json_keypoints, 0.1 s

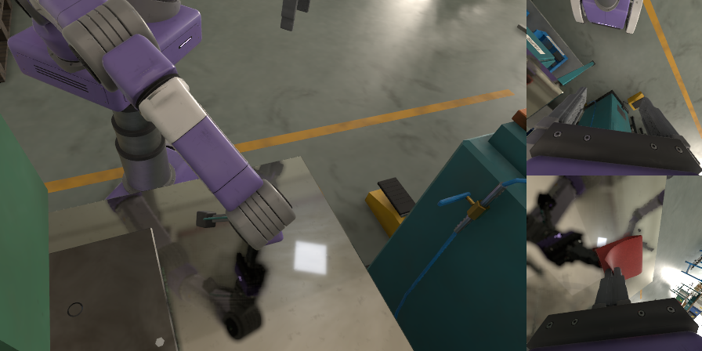R 552 -284 32, -14 52 -84, -61 62 49, 3. L 429 135 219, 0 0 -100, 0 100 0, 94. Camera 656 -646 607, -19 61 -77, 91 41 10
{"right": {"points": [568.9, -347.1, 133.2, 559.0, -291.3, 26.8, 545.1, -277.3, 37.9]}, "left": {"points": [429.1, 134.9, 339.1, 429.2, 191.9, 219.1, 429.2, 77.9, 219.1]}}

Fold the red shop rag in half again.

{"right": {"points": [571.1, -350.2, 126.7, 558.5, -291.0, 22.5, 546.3, -278.6, 33.1]}, "left": {"points": [429.2, 134.8, 339.0, 429.2, 191.8, 219.0, 429.2, 77.8, 219.1]}}
